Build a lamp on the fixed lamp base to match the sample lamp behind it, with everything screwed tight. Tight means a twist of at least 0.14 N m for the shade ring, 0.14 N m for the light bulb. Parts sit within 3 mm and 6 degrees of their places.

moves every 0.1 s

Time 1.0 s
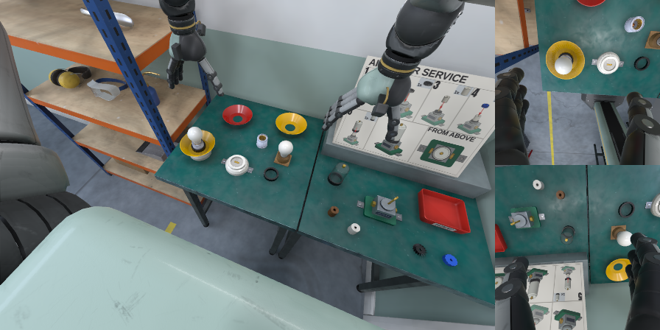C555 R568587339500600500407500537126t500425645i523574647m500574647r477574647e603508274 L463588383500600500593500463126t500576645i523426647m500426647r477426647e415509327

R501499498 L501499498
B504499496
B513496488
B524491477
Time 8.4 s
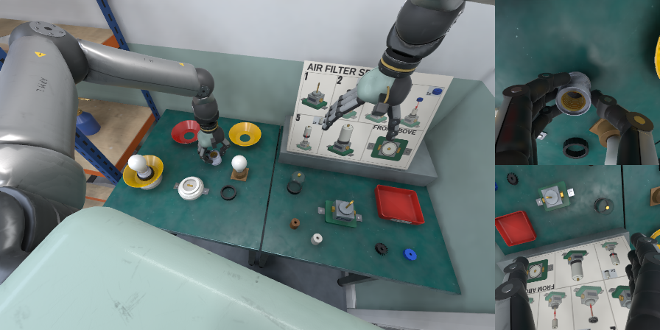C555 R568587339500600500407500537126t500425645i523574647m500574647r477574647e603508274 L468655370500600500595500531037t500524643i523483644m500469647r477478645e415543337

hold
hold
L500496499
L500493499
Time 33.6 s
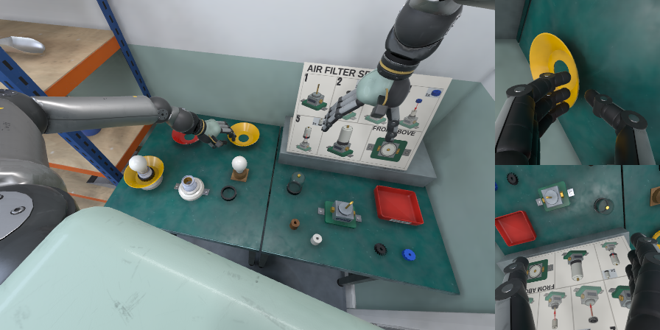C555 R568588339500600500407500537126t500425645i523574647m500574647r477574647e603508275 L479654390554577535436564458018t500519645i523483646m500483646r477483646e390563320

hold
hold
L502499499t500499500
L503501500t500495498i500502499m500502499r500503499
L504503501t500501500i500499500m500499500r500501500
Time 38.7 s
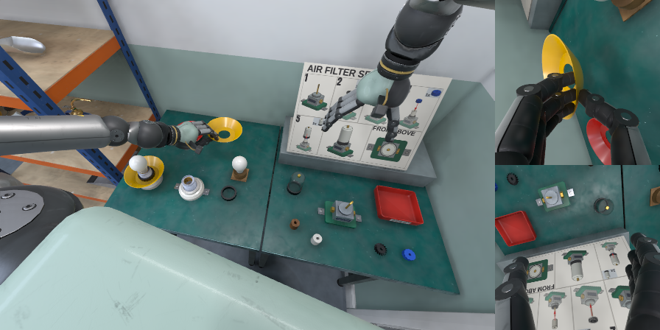C555 R568588339500600500407500537126t500425645i523574647m500574647r477574647e603508275 L465636374558561553454579460000t500508643i523491647m500494646r477491647e370552296

L481492476501496497500i500516492r500514492
L483494475501498498500
L484497474
L484499473501500499500
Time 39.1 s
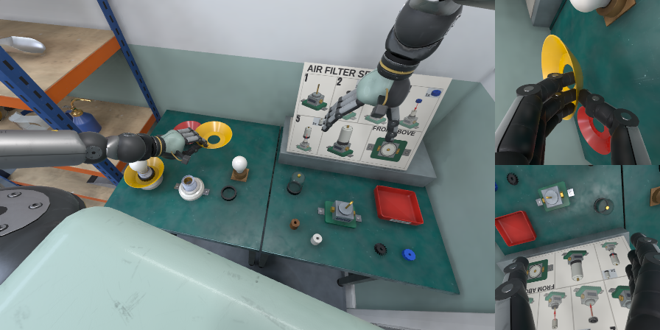C555 R568588339500600500407500537126t500425645i523574647m500574647r477574647e603508275 L457634364558559556457580459000t500508643i523491647m500494646r477491646e365546285

L484499473
L484500472501500500500e494490478
L484500472
L485499471501500499500
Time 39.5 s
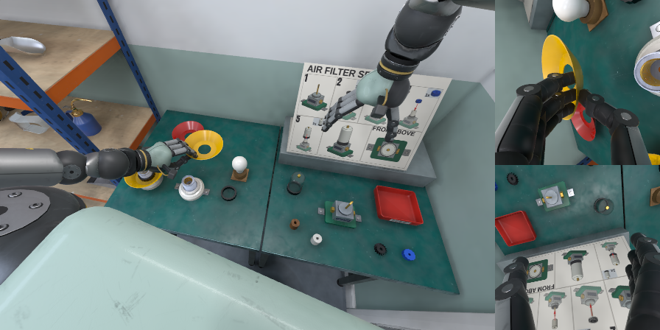C555 R568588339500600500407500537126t500425645i523574647m500574647r477574647e603508275 L449634352558558557458581459000t500508643i523491647m500494646r477491646e363541275

L485500471
L486500473
L488500475
L489500477
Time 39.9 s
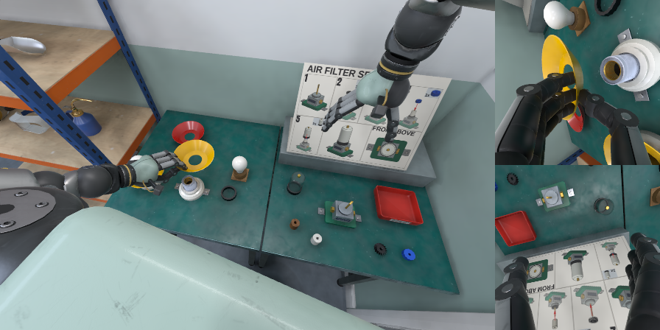C555 R568588339500600500407500537126t500425645i523574647m500574647r477574647e603509275 L443634341558558557459582460000t500508643i523491647m500495646r477491646e362535268

L490500479500501499500
L492500481500502499500
L493502482500503500500e500496491
L493503485501504500500
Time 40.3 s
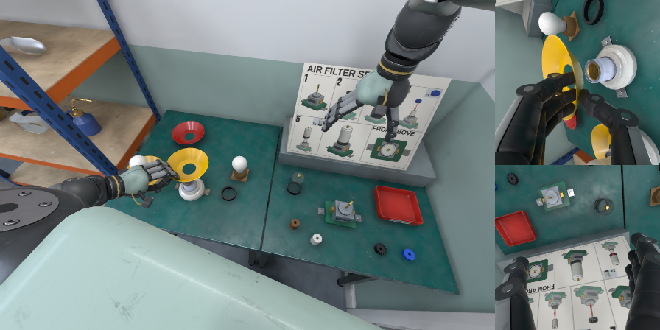C555 R568588339500600500407500537126t500425645i523574647m500574647r477574647e603509275 L439635332560558555458582461000t500508643i523491647m500495646r477492646e362532263

L494504488501504500500
L496506490500504500500
L497506495500503500500
L498506497500503500500
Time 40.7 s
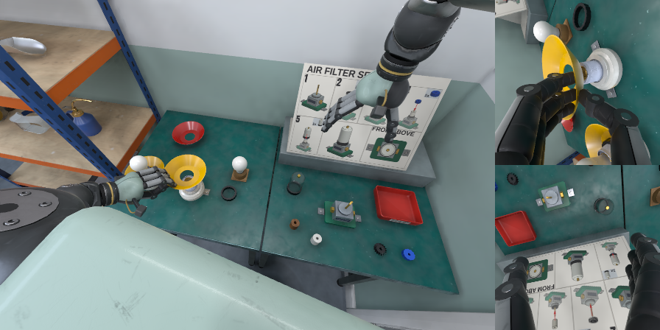C555 R568588339500600500407500537126t500425645i523574647m500574647r477574647e603509275 L437638329563557552456582463000t500508643i523491647m500495646r477492646e362532263

L499505498
L500504499500502500500t500481490
L500502499
hold
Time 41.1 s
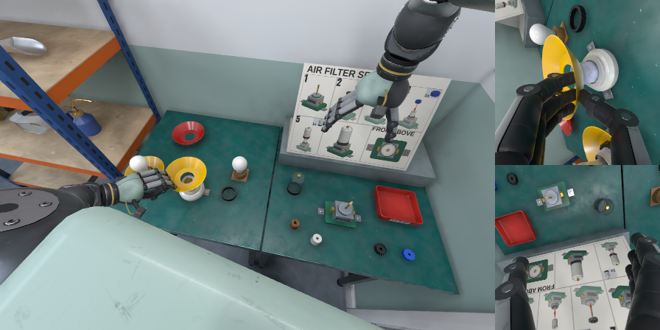C555 R568588339500600500407500537126t500425645i523574647m500574647r477574647e603509275 L436640329565557550455582465000t500508643i523491647m500495645r477492646e362533265

hold
hold
L501500498
hold
L501501498
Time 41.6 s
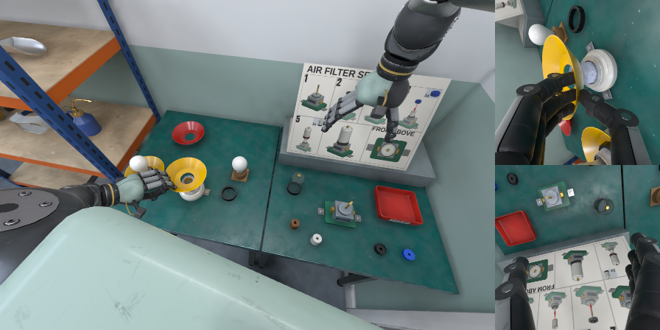C555 R568588339500600500407500537126t500425645i523574647m500574647r477574647e603509275 L436640328565558550455582465000t500508643i523491647m500495645r477492646e362533265

L501503498
L501503498
L501503498
L500503498
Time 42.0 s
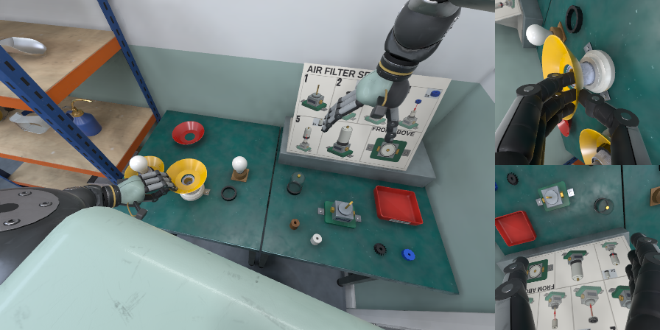C555 R568588339500600500407500537126t500425645i523574647m500574647r477574647e603509275 L437642328564558550455582465000t500508643i523491647m500495645r477492646e362534266

L500503499
L501503499i500517491m500510495r500514493
L502503499
L501502499
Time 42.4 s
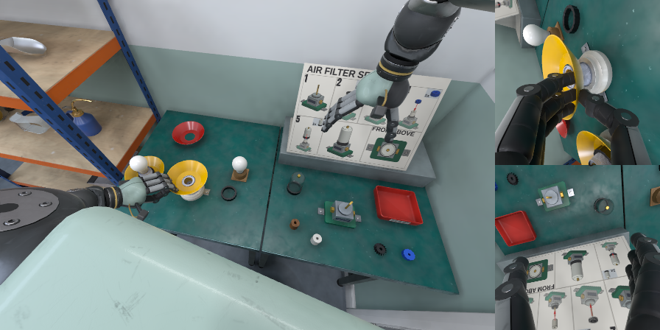C555 R568588339500600500407500537126t500425645i523574647m500574647r477574647e603509275 L437644328565558550455582465000t500508643i523491647m500495645r477492646e362536268

hold
L500500499
hold
hold
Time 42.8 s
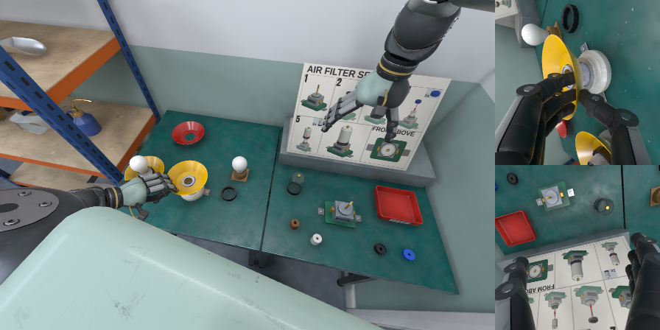C555 R568588339500600500407500537126t500425645i523574647m500574647r477574647e603509275 L437645328564557550455582465000t500508643i523491647m500495645r477492646e362536268

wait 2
L501500498
L501502498
L500503498
L500504499
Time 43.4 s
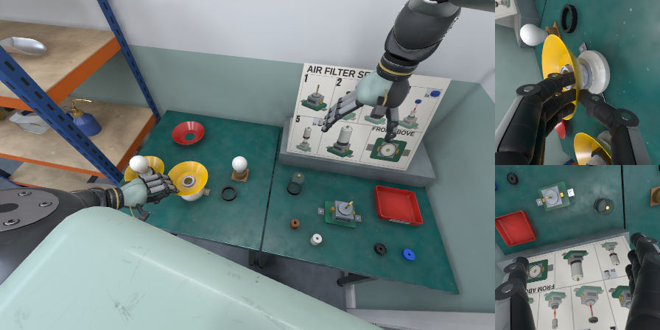C555 R568588339500600500407500537126t500425645i523574647m500574647r477574647e603509275 L437646328564558550455582465000t500508643i523491647m500495645r477492646e362537269

L500505499
L500506499
L500506499
L500506498
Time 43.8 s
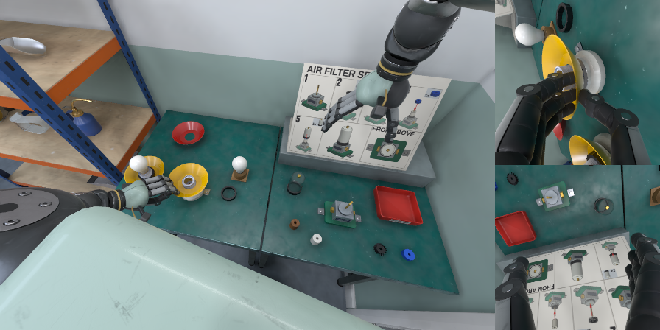C555 R568588339500600500407500537126t500425645i523574647m500574647r477574647e603509275 L436649328565558550455582465000t500508643i523491647m500495645r477492646e362539272

L500505498
L500505498
L500504499
L500502499
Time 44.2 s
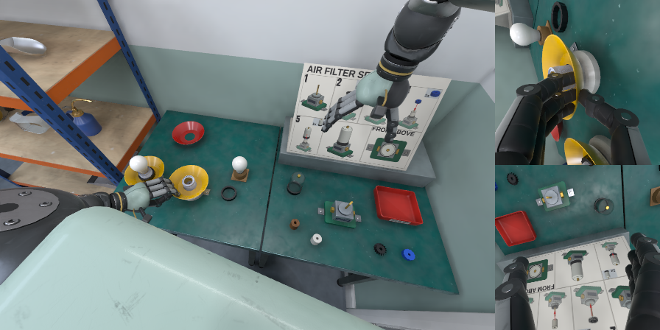C555 R568588339500600500407500537126t500425645i523574647m500574647r477574647e603509275 L436652328565557550455582465000t500508643i523491647m500495645r477492646e362541274

L501501499
hold
hold
hold
Lt500491496i500509496m500505498r500508497
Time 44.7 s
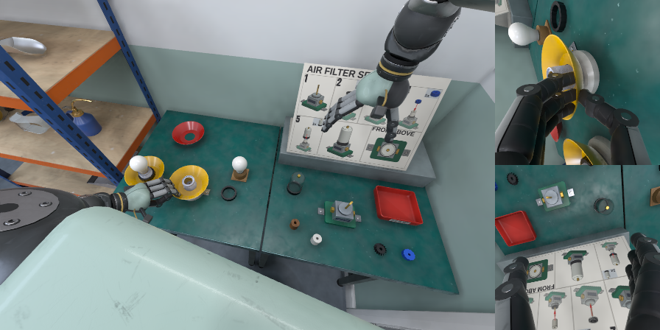C555 R568588339500600500407500537126t500425645i523574647m500574647r477574647e603509275 L436652328564557550455582465000t500508643i523491647m500495645r477491646e362542275

Lt500499500i500501500m500501500r500501500
Lt500501500i500499500m500499500r500499500
hold
Lt500500499i500499499m500499499r500499499
Lt500501499
Li500499500m500498500r500499500
Lt500501500i500499500m500499500r500499500
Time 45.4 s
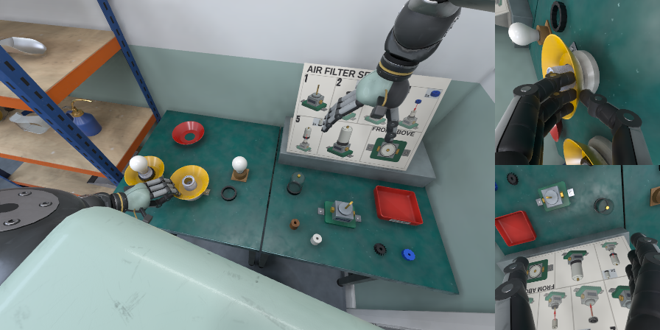C555 R568588339500600500407500537126t500425645i523574647m500574647r477574647e603509275 L436652328565557550455582465001t500511643i523489647m500492645r477489646e362542275

Lt500503500i500497500m500497500r500497500
Lt500507501i500494500m500492501r500494500
L499497498t500505501i500496500m500494501r500496500
L498495496t500506501i500495500m500493501r500495501
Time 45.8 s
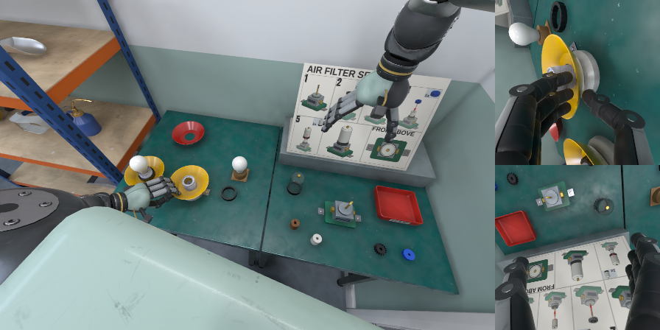C555 R568588339500600500407500537126t500425645i523574647m500574647r477574647e603509275 L436652328565557550455582465012t500516644i523484647m500486646r477485646e362541274

L497493495m500495500
L495491495
L494489495500500501500t500503501i500498500m500497500r500498500
L494489495501501502500
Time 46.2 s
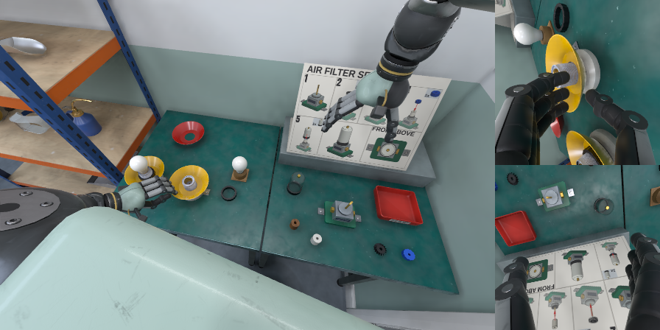C555 R568588339500600500407500537126t500425645i523574647m500574647r477574647e603509275 L434648326564558550454582465020t500520645i523481647m500481646r477482647e362537270

L495488496501502503500t500503500i500498500m500498500r500497500
L495486496501503505500m500498500r500498500e500485482
L498484498502504507500t500503500i500497500m500497500r500497500
L501485502502506509500t500503500
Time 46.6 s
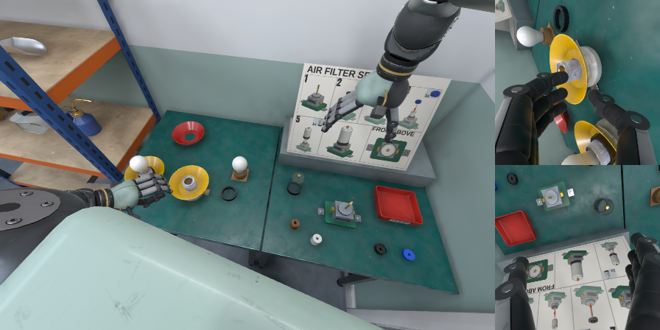C555 R568588339500600500407500537126t500425645i523574647m500574647r477574647e603509275 L432643325562561549447579468026t500522645i523479647m500479646r477479647e362531263

L504487506502507511500t500503500i500497500m500497500r500497500
L507488511503509512500t500504500i500497500m500496500r500496500
L508489514503510513500i500497500m500497500r500497500
L508491515503511514500t500505500i500496500m500496500r500496500
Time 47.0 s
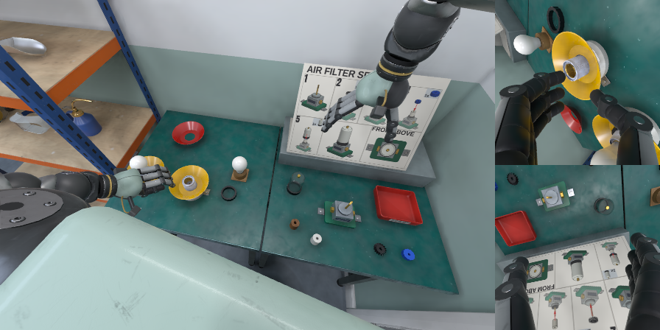C555 R568588339500600500407500537126t500425645i523574647m500574647r477574647e603509275 L434638330556570544430569479033t500526645i523476647m500475646r477475647e363527263

L509493513503511514500t500503500m500498500r500498500
L511494511502511513500t500505500i500495500m500495500r500495500
L512494511502512513500t500502500i500498500m500497500r500498500
L513494511502512513500t500505500i500495500m500495500r500495500
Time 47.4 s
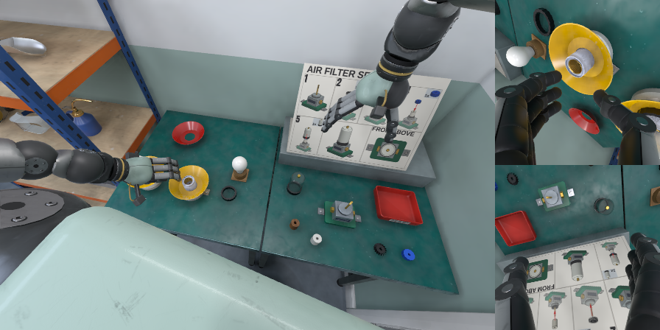C555 R568588339500600500407500537126t500425645i523574647m500574647r477574647e603509275 L438636336548579537415553496042t500530645i523471647m500471647r477471647e363528268

L516495510501513513500t500502500i500498500m500498500r500498500
L519496510501513513500t500505500i500495500m500495500r500495500
L520496510501514513500t500503500i500498500m500498500r500498500
L520496509500514512500t500505500i500495500m500495500r500495500
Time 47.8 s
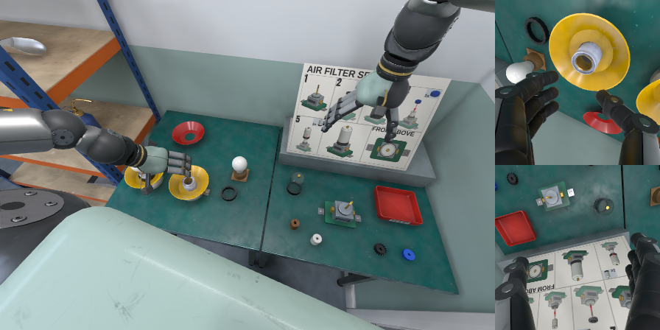C555 R568588339500600500407500537126t500425645i523574647m500574647r477574647e603509275 L446634340538587530408535515049t500534645i523467647m500467647r477467647e364535279

L519496507499513512500t500503500i500498500m500498500r500498500
L519496505499513511500t500505500i500495500m500495500r500495500
L518497503500513510500t500503500i500498500m500498500r500498500
L518498501499513510500t500505500i500495500m500495500r500495500
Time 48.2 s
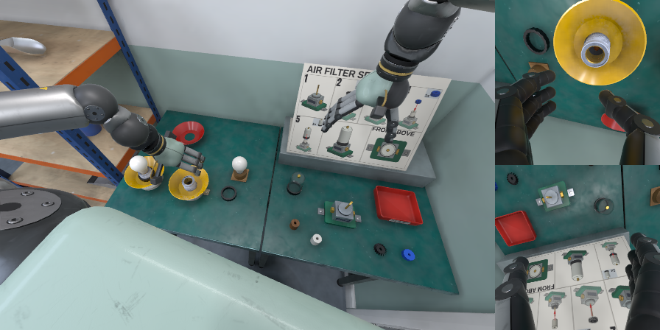C555 R568588339500600500407500537126t500425645i523574647m500574647r477574647e603509275 L453633343529593523408521534057t500538645i523463647m500463647r477464647e369547294

L517498499499513510500t500503500i500498500m500498500r500498500
L517499496499513509500t500505500i500495500m500495500r500495500
L518500495499513508500t500502500i500498500m500498500r500498500
L519500494499513508500t500505500i500495500m500495500r500495500e526516532
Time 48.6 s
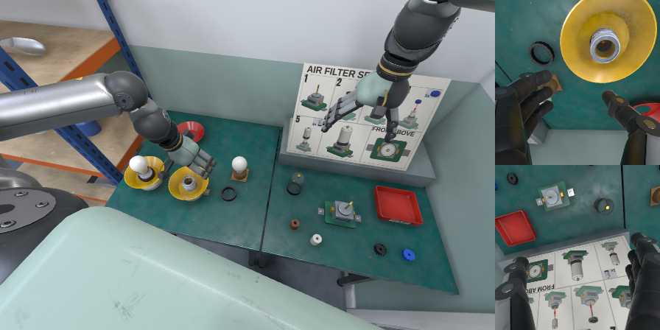C555 R568588339500600500407500537126t500425645i523574647m500574647r477574647e603509275 L461633342521597516415510552065t500542645i523460647m500459647r477460647e378558308

L519500492498513508500t500503500i500498500m500498500r500498500e528506533
L520499492498514507500t500505500i500495500m500495500r500495500e530495533
L520499492498514507500t500502500i500498500m500498500r500498500e530487531
L519499491497514507500t500505500i500495500m500495500r500495500e532484529
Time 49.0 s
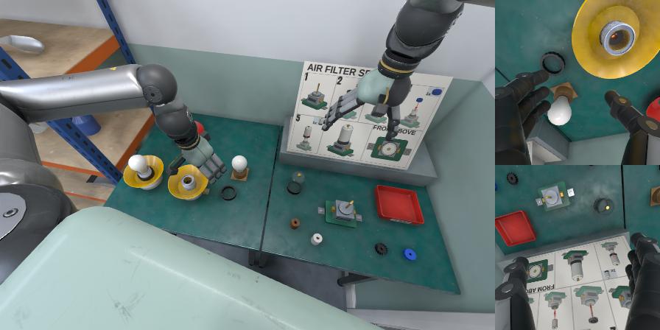C555 R568587339500600500407500537126t500425645i523574647m500574647r477574647e603508275 L469632339512599510427502568072t500546645i523456647m500456647r477456647e390556321

L519500491497513506500t500503500i500498500m500498500r500498500e531485526
L518501491498512506500t500506500i500495500m500495500r500495500e531488523
L517500491498511505500t500503500i500498500m500498500r500498500e530490520
L517500492497510504500t500505500i500495500m500495500r500495500e527490516
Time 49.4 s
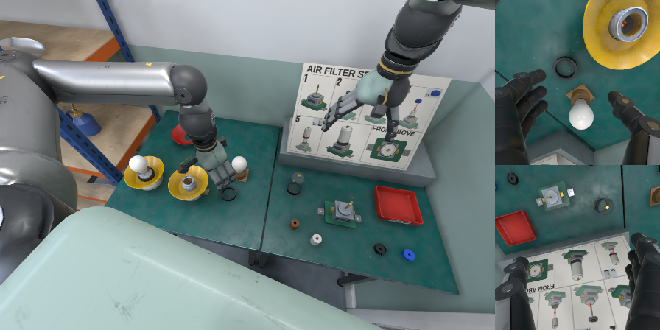C555 R568588339500600500407500537126t500425645i523574647m500574647r477574647e603508275 L477634336505600504441499581081t500550645i523452647m500452647r477452647e402550331

L514501493497509504500t500502500i500498500m500498500r500498500e525492514
L512499495498508503500t500505500i500495500m500495500r500495500
L509499495499506502500t500502500i500498500m500498500r500498500e516493507
L507498497499504501500t500505500i500495500m500495500r500495500
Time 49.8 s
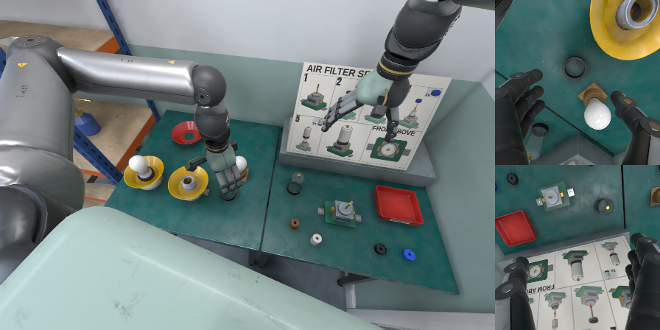C555 R568588339500600500407500537126t500425645i523574647m500574647r477574647e603509275 L481634333500600500451500587088t500554645i523448647m500448647r477448647e411548336

Lt500506500i500494500m500494500r500494500e507494503
Re498505501 L501500498
Le501499500
L500500498
